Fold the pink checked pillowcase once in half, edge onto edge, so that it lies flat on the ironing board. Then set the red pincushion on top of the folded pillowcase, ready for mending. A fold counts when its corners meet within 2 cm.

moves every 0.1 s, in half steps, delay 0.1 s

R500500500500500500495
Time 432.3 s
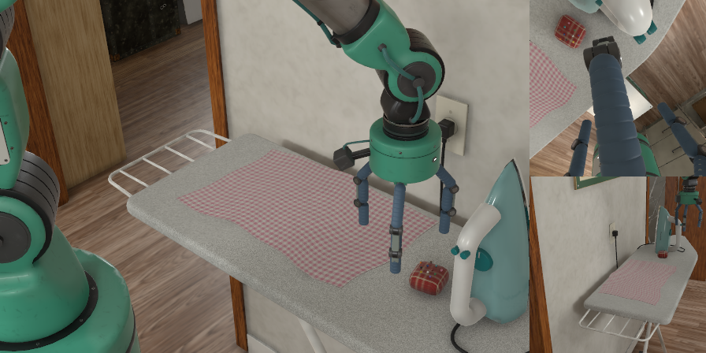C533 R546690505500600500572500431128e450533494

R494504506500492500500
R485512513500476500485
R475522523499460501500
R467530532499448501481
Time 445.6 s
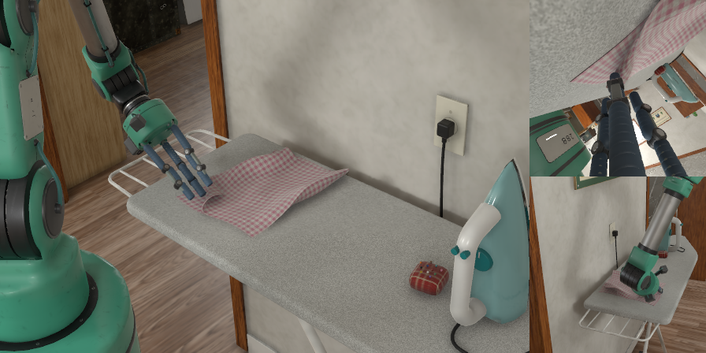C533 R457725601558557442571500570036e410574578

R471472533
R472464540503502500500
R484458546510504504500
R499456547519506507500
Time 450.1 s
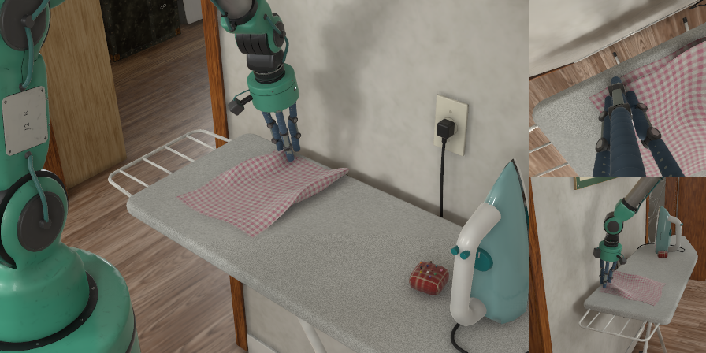C533 R503730641516598511589491456024e446565557

R493504496
R493504496
R496502496
hold
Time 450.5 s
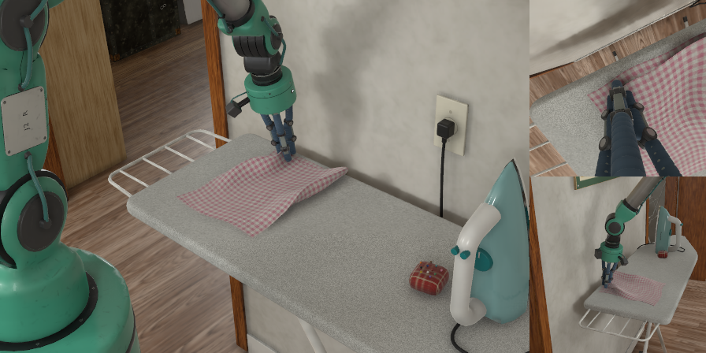C533 R502731640516598511589491456013e445565556

hold
R500500500500500500493
R500500500500500500493
R500500500500500500493
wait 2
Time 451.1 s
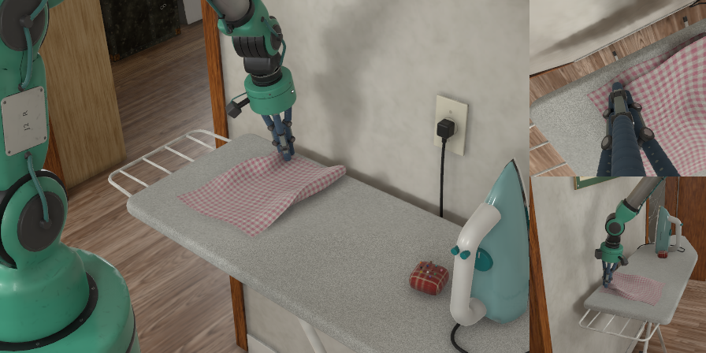C533 R502731640516598511589491456006e445565556

hold
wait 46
R501488496506500506500
R503478494513498513500
R504474493520498519500
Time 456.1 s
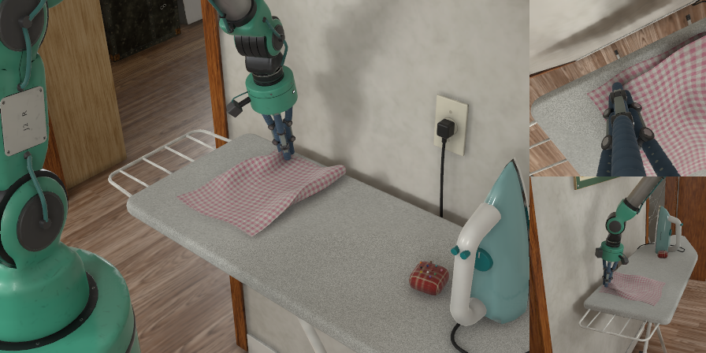C533 R502728639511598516590497456006e446563553

R507480493522498524500
R507484493524496526500
R507486496527496526490
R506492497527496526500
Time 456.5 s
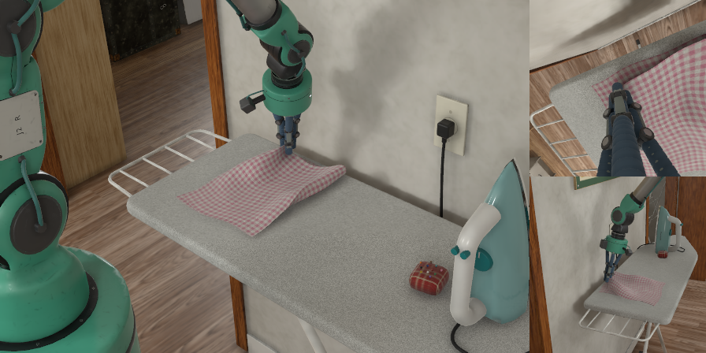C533 R503725638493594533589521460006e452563545

R506492497526496525500
R503496497522496521500
R503498497516498515500
R501500499509500508500
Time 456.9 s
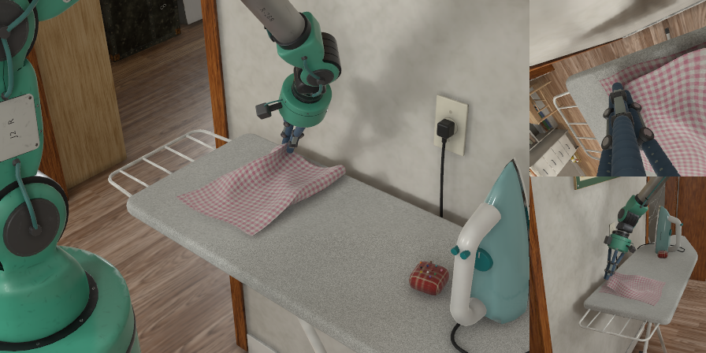C533 R504724637478586547585540467005e458568541

Re501514493
hold
R500498500
hold
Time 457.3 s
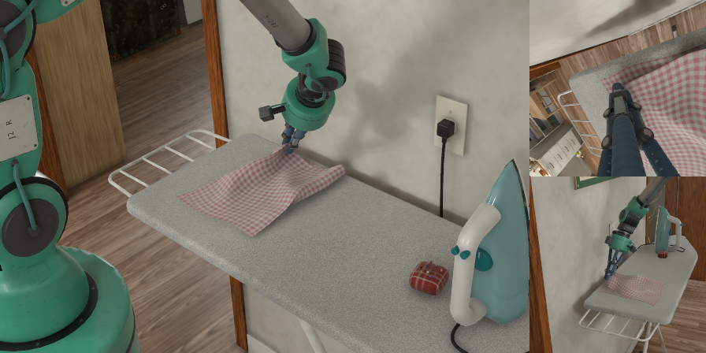C533 R504724637477585548585541467005e458569540

hold
hold
R500502500
R501510504496500496500
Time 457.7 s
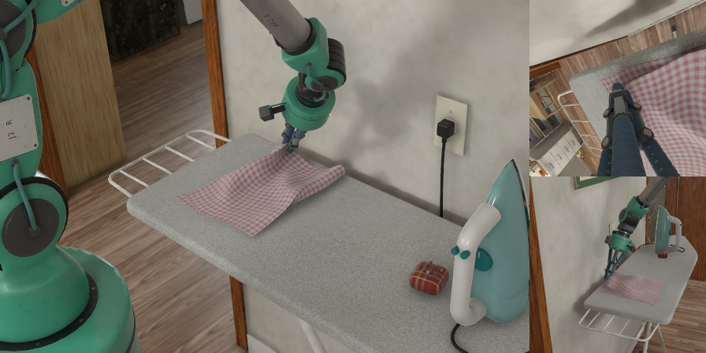C533 R504724637477585548585541467005e458569540

R504518507490500490500
R506522508486502486500
R507522504481504482500
R506518503478502479500
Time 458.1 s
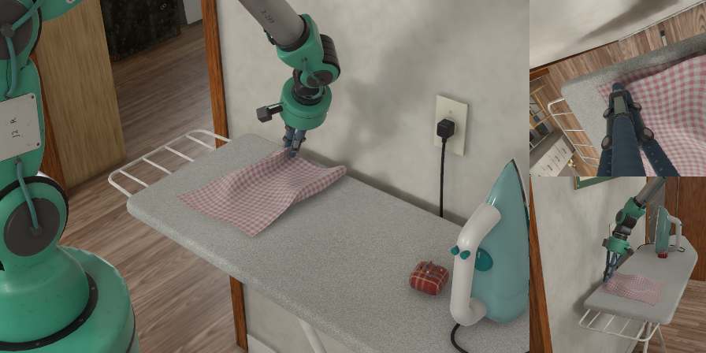C533 R506729639486591539588530462005e456569545

R504512501477502478500
R503510500478504476500
R501508499480504478500
R501506499483502483500
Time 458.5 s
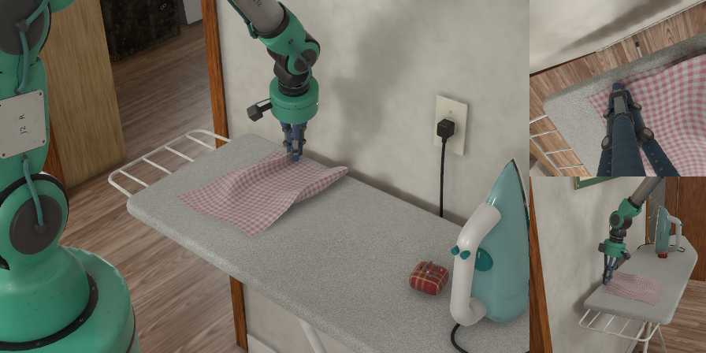C533 R506731639502597524590509458005e453565552

R503502500487502487500
hold
R500500497
hold
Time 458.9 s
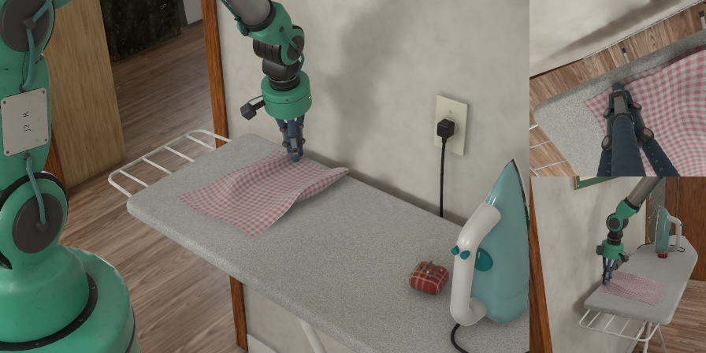C533 R507731639508598519590501456005e451565554

hold
R503498503499500499517
R507494504499500499540
R509494508
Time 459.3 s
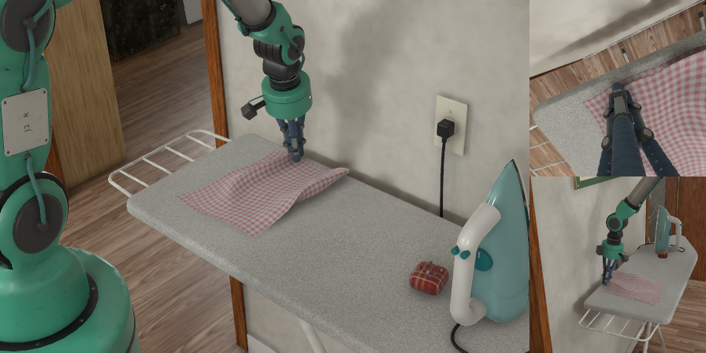C533 R508731639508598518590501456011e451565554

R507494510
R503496508
R500496506
R500494503
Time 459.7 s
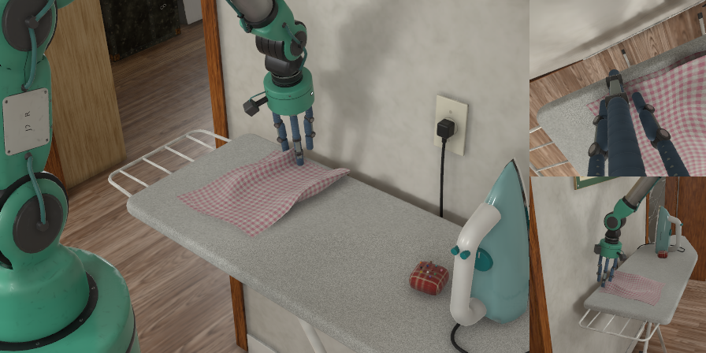C533 R508730641508598518590501456045e452565555

R500488500
R500474497
R501458496
R501446490
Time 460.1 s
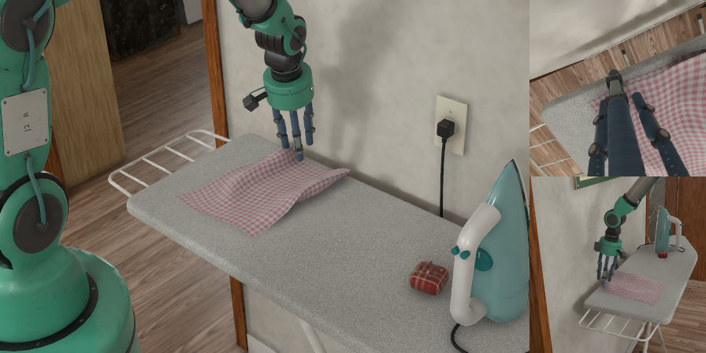C533 R509724640509598518590500456045e450562552

R500444486
R501464490
hold
R500500500
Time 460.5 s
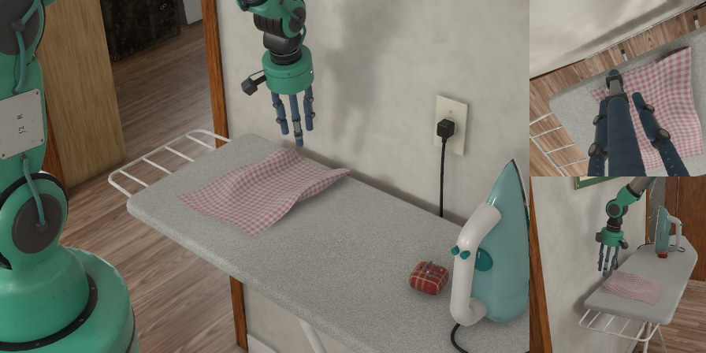C533 R509717638508598518590500456045e448558548

hold
hold
hold
R501510487499500499460
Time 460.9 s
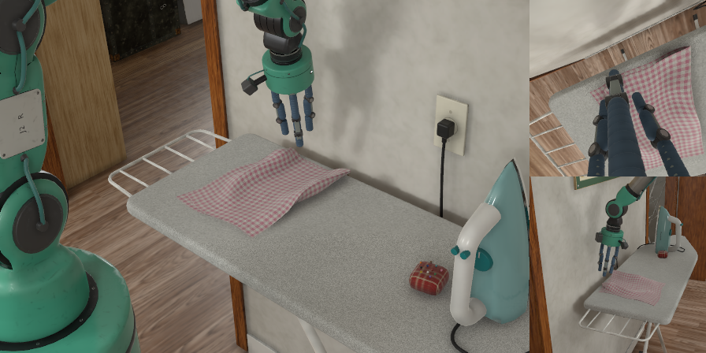C533 R509717638508598518590500456045e448558548

R502522475496500496460
R509530473493500493460
R514530480493500493460
R513534487493502493477
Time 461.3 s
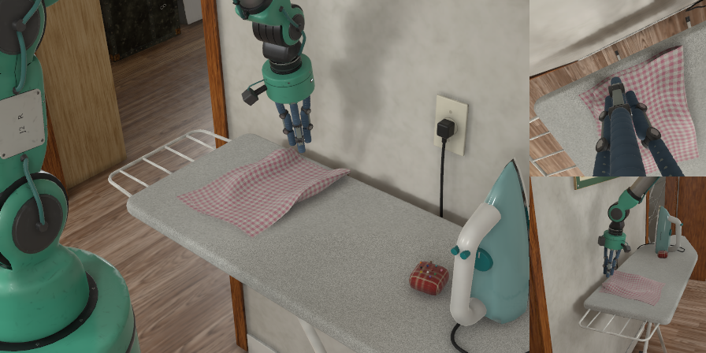C533 R510721634512598515590496457009e448559549

R507534493494502492500
R500532497
R499528499
R500522500
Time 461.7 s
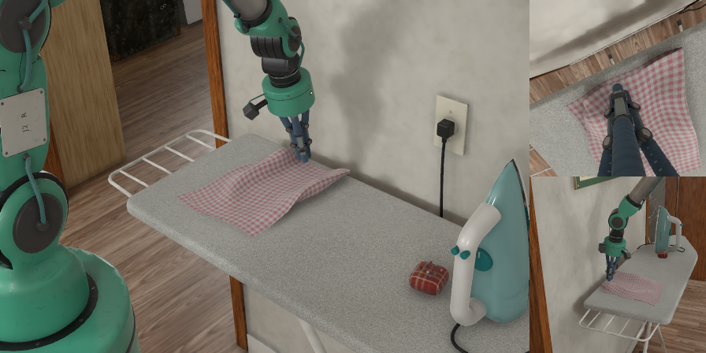C533 R511730632516598511589491456002e450563553

R500518500
R500512500
R500508500
hold
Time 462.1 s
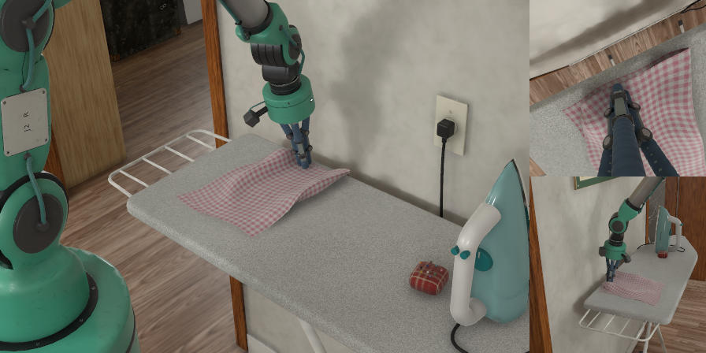C533 R511732633516598512589491456002e451565554

hold
R506504491
R511504486
R514502483
R512502481
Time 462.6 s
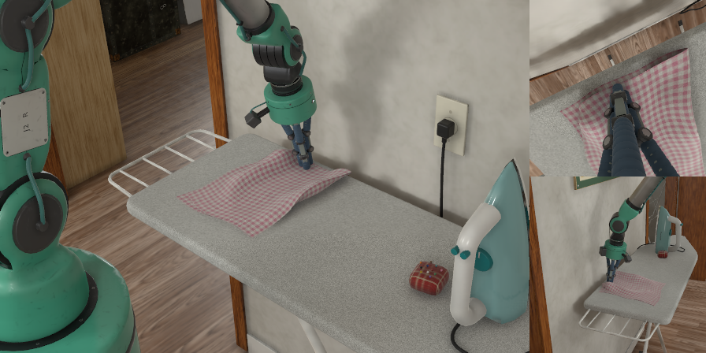C533 R512732631516598512589491456002e451564553

R512504481
R512504481
R512504481
R512504481
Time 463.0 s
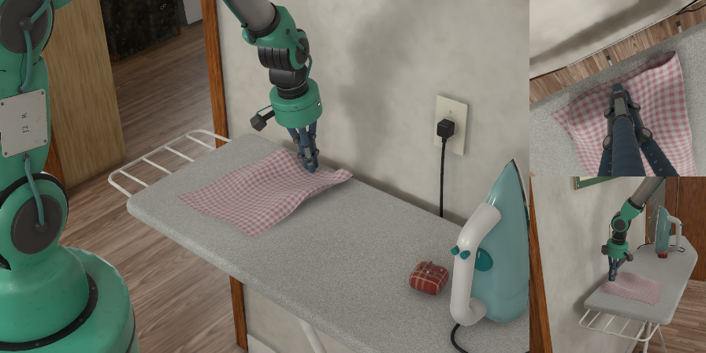C533 R516732628516598512589491456002e453564551

hold
hold
hold
R501504496
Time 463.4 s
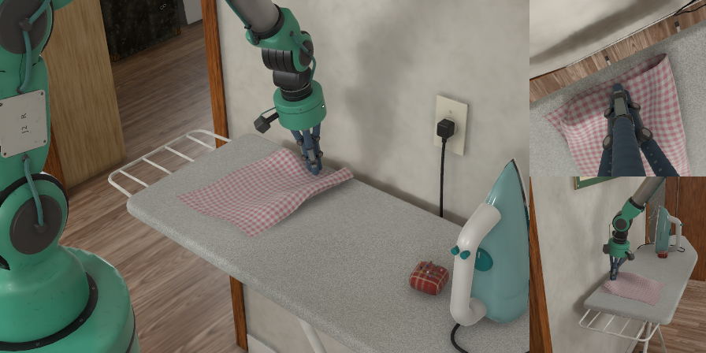C533 R517732626516598512589491456002e453564551

R500496497
R499478499
R494460503496500499510
R489448512487500499507
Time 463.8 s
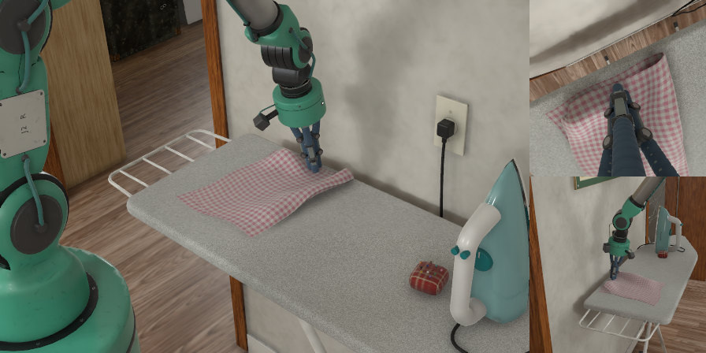C533 R516728626516598511589490456002e451561549

R476450522476498496520
R465456533466498486500
R457466536461498477527
R453474538468498467500
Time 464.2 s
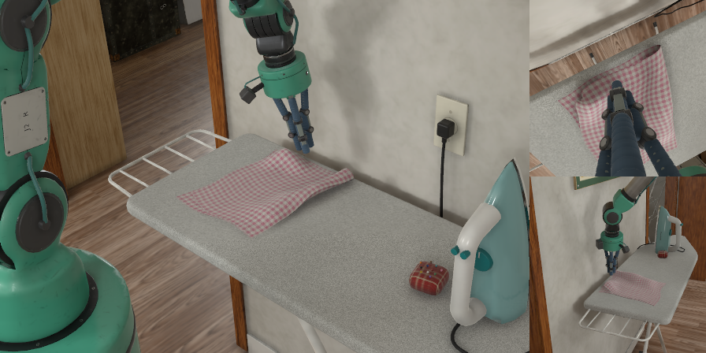C533 R511719631523597493588476460020e446560554

R450484535475496459512
R448488533481496456500
R450494532484496456508
R448498528485496455500
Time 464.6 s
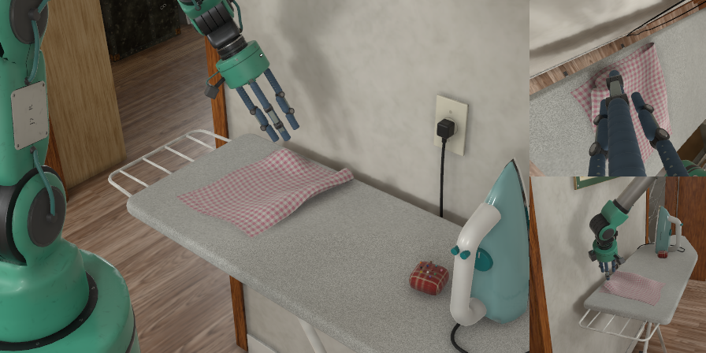C533 R500716639551583478577445469046e434565566

R447504526485498455506
R447516524484500456500
R451524519484500459500
R458526515487500468503
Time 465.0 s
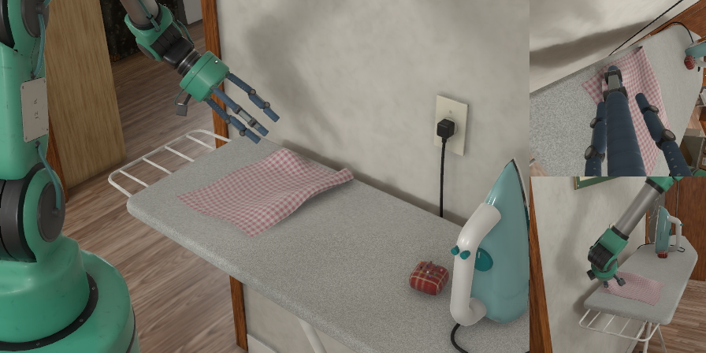C533 R487718645577556469552417479057e418581582

R470520508490500479500
R487510502496500490500
hold
Re500508494
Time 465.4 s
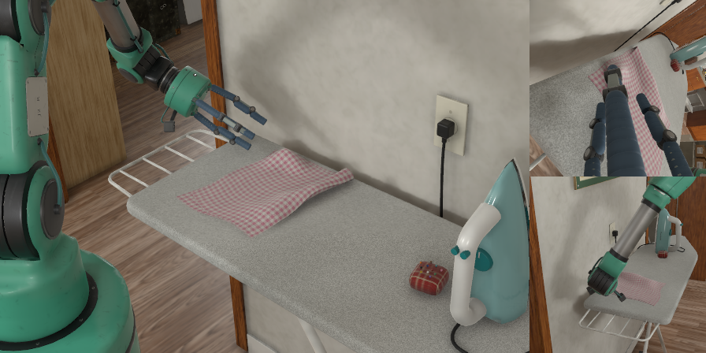C533 R483720646582547467544412482060e415588588

hold
hold
R524502507
R548508511
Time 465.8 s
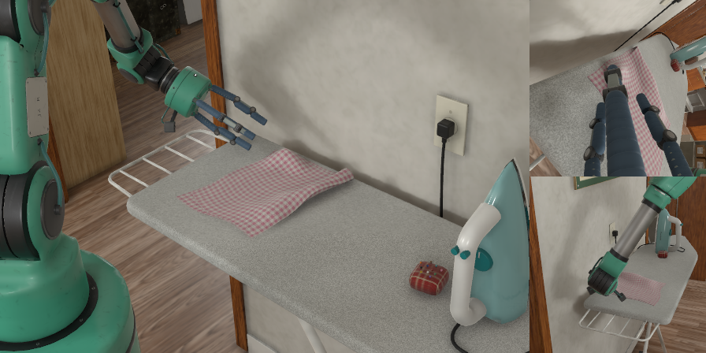C533 R484721646582547467544412482060e415589587

R560512507
R557514496
R545510491
R532506487
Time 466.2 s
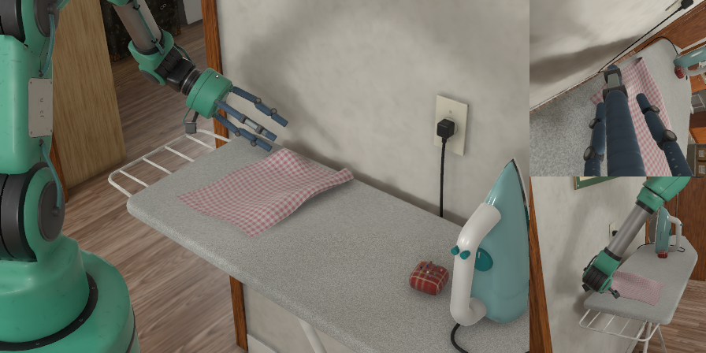C533 R497724646582547467544412482060e422592589

R520502486
R515500481
R514498480
R511498480
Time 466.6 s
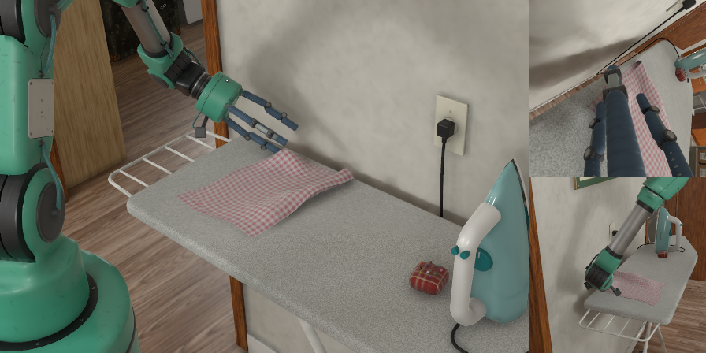C533 R501724643582547467544412482060e425590587

R508498483
R505494483
R505488483499500499500
R505482483
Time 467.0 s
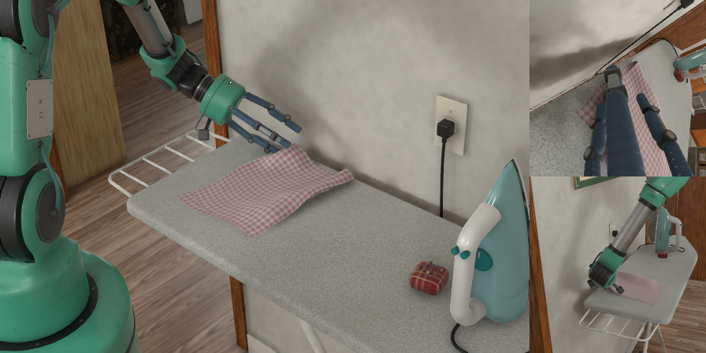C533 R502723639582547467544412482060e425589585

R504480484
R503478486
R503480489
R503484491
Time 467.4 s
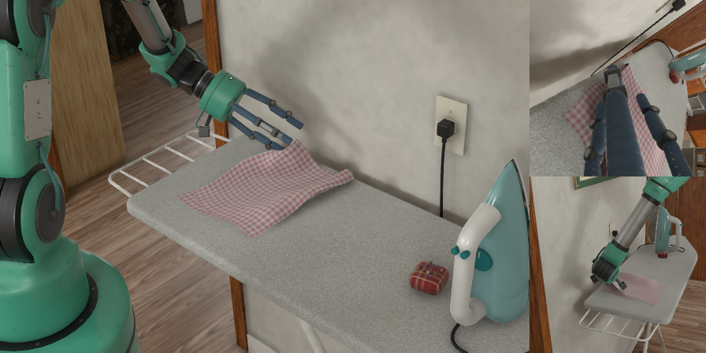C533 R503718636582547467544412483060e425584581

R501488496
hold
hold
hold
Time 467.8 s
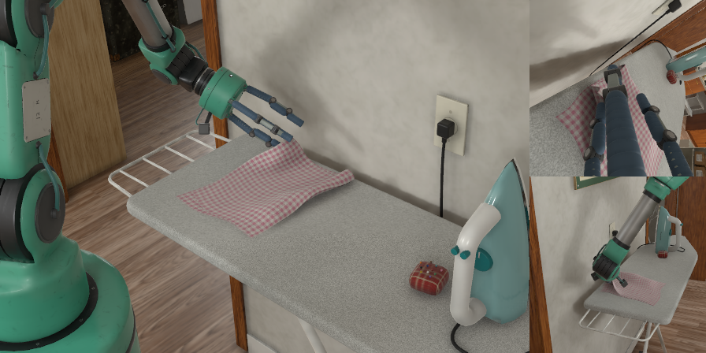C533 R503717635582547467543412483060e425583580

R500500500500500500490
R500504500501500501500
R500510500501500504477
R497512500501500504500
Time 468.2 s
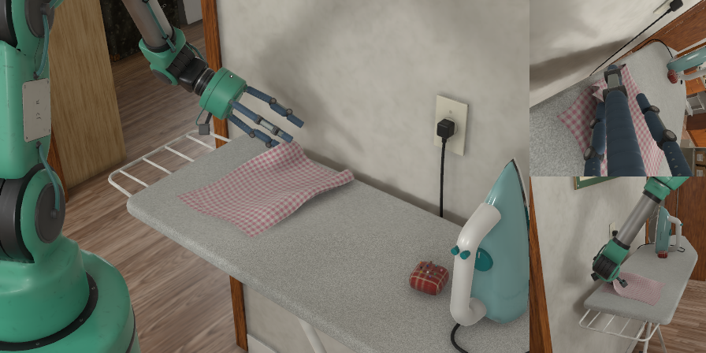C533 R503718635582548467544412482054e425583581

R496512501501500504480
R494512503501500504500
R496512501503500506487
R496514501
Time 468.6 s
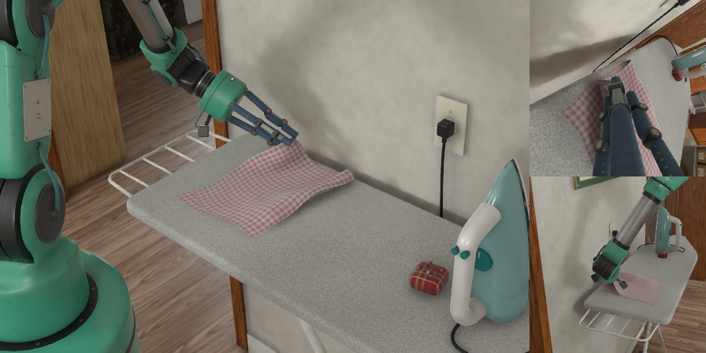C533 R502721636580551468548414481014e426584581

R496514501501500504500
R496512501
hold
hold
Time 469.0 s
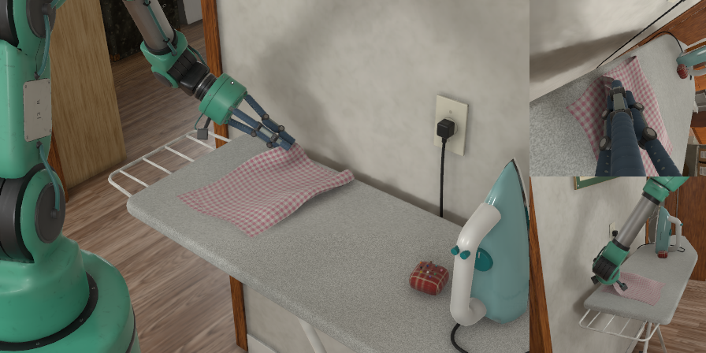C533 R502723636579553468549415480013e426585581

R500500500500500500493
R500498500500500500493
R500498500500500500493
hold
hold
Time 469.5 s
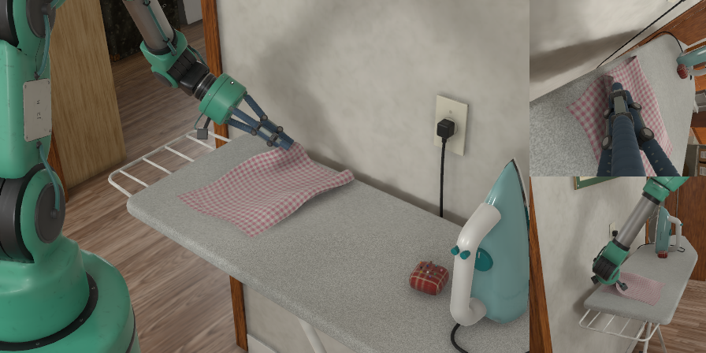C533 R502723636579553468549415480006e426584581

hold
R500500500
R500500500500500500490
hold
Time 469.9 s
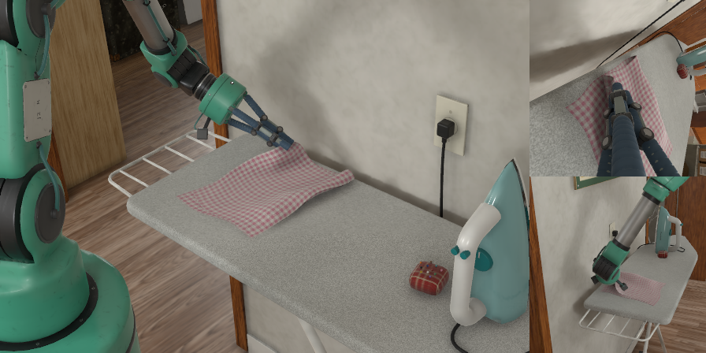C533 R502723636579553468549415480006e426584581

hold
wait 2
R493506510501504501500
R483514520501508504500
R479518524501510504500
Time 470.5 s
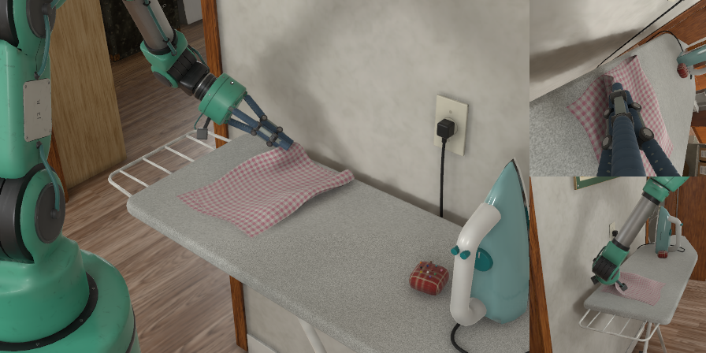C533 R501724637578554467549416479005e426586583

R479516524501512504500
R479512524501512504500
R479514524501512504500
R479512522503512503500
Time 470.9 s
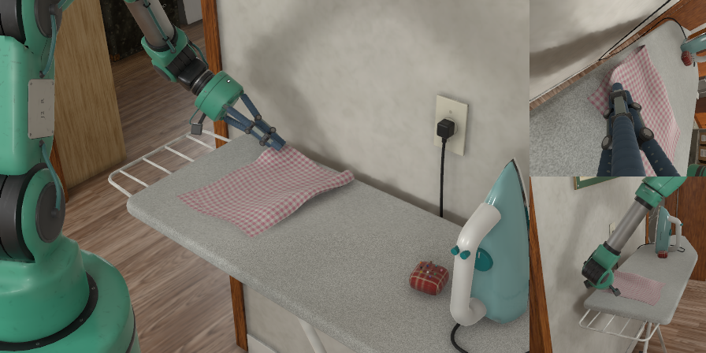C533 R497727642573556461550417474005e425590588

R482510522503510503500
R485508519503510503500
R489508514503508503500
R493504510501506501500
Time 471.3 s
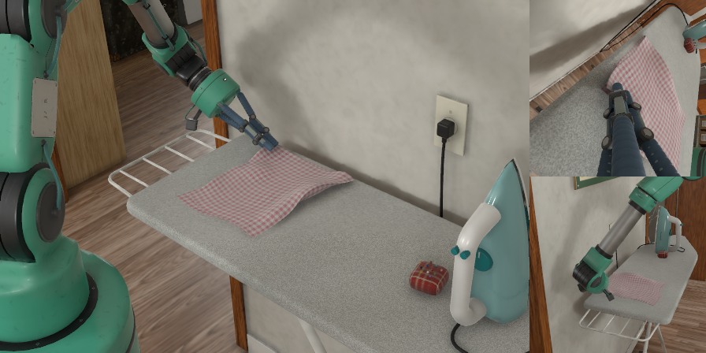C533 R492730647568558456549419468005e425595593

hold
hold
hold
hold
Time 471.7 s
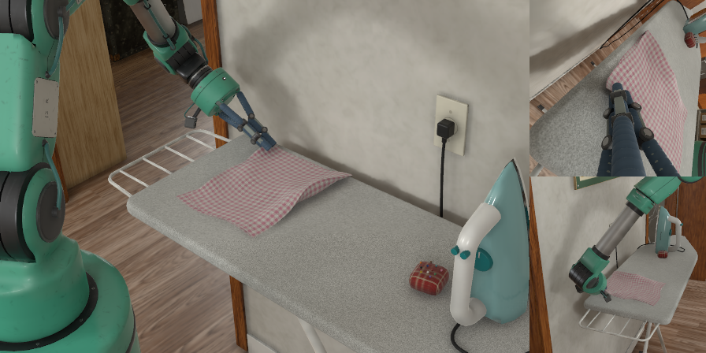C533 R492730648567559455549419467005e425596593

R504502496
R507500493500500500513
R507494493
R506486494500500500531
R506482494
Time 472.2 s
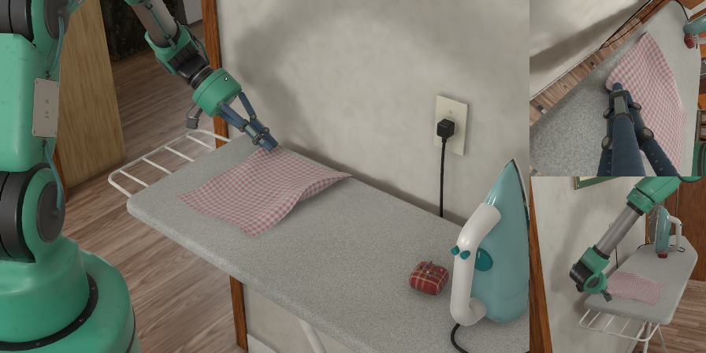C533 R493729647567559455549419467014e426594592

R507482496
R506490497
hold
hold
